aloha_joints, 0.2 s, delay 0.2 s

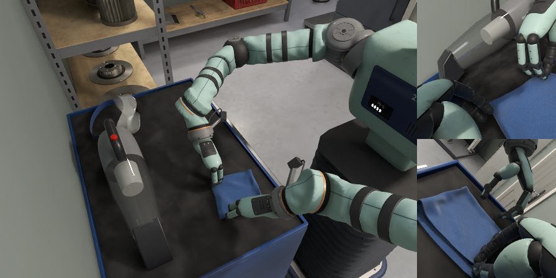R joints 67 55 -56 88 128 -67 -29, 527 -119 14, 2 14 -99, 13 98 14, 0, tips 13 37 103, 17 46 104, 4 46 104. L joints 105 49 -104 109 59 -40 112, 513 4 31, -3 -35 -94, -96 27 -7, 38, tips 13 -14 104, 18 -65 106, 3 -64 106. Torso joints 265. Camera 724 286 632, -29 -64 -72, -90 44 -3
[1.832, 0.854, -1.818, 1.894, 1.034, -0.691, 1.948, 0.47, 0.013, -0.014, 0.104, 0.018, -0.065, 0.106, 0.003, -0.064, 0.106, 1.170, 0.953, -0.983, 1.530, 2.243, -1.178, -0.498, 0.00, 0.013, 0.037, 0.103, 0.017, 0.046, 0.104, 0.004, 0.046, 0.104, 0.265]

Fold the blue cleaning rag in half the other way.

[1.833, 0.855, -1.818, 1.896, 1.035, -0.692, 1.949, 0.47, 0.012, -0.014, 0.104, 0.018, -0.065, 0.105, 0.003, -0.065, 0.105, 1.188, 0.963, -0.990, 1.538, 2.255, -1.181, -0.488, 0.00, 0.014, 0.042, 0.101, 0.017, 0.041, 0.102, 0.004, 0.044, 0.103, 0.265]
